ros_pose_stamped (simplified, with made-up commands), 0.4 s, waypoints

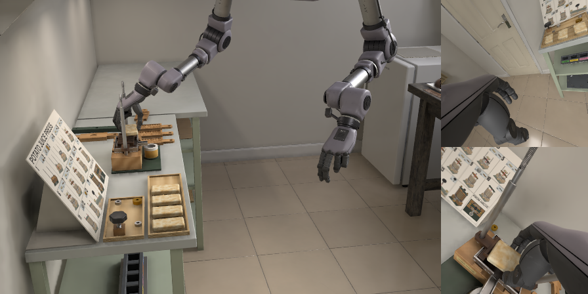R 356 -464 133, 0 1 -100, 78 -62 -1, 43, tips 15 16 124, 23 74 125, 5 74 125, -12 42 56, -28 39 52. L 291 310 132, 0 0 -100, -100 1 0, 60, tips 15 -9 125, 24 -84 125, 5 -84 125, -11 -40 66, -27 -37 60. Base. Camera 1541 867 757, -74 -57 -37, -60 80 -2
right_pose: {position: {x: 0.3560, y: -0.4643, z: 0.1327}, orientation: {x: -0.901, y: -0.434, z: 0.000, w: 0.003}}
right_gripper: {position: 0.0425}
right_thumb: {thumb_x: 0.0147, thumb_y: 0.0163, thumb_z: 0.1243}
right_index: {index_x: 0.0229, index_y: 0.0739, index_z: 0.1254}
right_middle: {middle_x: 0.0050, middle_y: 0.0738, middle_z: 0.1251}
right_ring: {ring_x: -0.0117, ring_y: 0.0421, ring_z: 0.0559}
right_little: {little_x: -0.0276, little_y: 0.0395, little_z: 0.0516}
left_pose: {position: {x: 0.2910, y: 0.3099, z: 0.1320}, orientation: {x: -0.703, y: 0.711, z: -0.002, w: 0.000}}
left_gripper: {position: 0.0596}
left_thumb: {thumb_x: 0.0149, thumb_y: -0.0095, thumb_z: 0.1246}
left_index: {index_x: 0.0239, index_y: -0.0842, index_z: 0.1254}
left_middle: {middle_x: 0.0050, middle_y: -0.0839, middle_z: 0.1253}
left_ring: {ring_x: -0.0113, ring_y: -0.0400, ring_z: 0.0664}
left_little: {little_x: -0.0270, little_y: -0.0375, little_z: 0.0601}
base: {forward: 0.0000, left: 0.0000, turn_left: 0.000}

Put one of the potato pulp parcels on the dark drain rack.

right_pose: {position: {x: 0.3677, y: -0.4776, z: 0.1313}, orientation: {x: -0.923, y: -0.385, z: 0.002, w: -0.001}}
right_gripper: {position: 0.0276}
right_thumb: {thumb_x: 0.0160, thumb_y: 0.0377, thumb_z: 0.1202}
right_index: {index_x: 0.0220, index_y: 0.0619, index_z: 0.1232}
right_middle: {middle_x: 0.0050, middle_y: 0.0628, middle_z: 0.1220}
right_ring: {ring_x: -0.0115, ring_y: 0.0413, ring_z: 0.0564}
right_little: {little_x: -0.0272, little_y: 0.0387, little_z: 0.0522}
left_pose: {position: {x: 0.2909, y: 0.3097, z: 0.1319}, orientation: {x: -0.703, y: 0.711, z: -0.002, w: 0.000}}
left_gripper: {position: 0.0591}
left_thumb: {thumb_x: 0.0150, thumb_y: -0.0095, thumb_z: 0.1247}
left_index: {index_x: 0.0238, index_y: -0.0839, index_z: 0.1247}
left_middle: {middle_x: 0.0050, middle_y: -0.0840, middle_z: 0.1245}
left_ring: {ring_x: -0.0113, ring_y: -0.0400, ring_z: 0.0670}
left_little: {little_x: -0.0271, little_y: -0.0377, little_z: 0.0604}
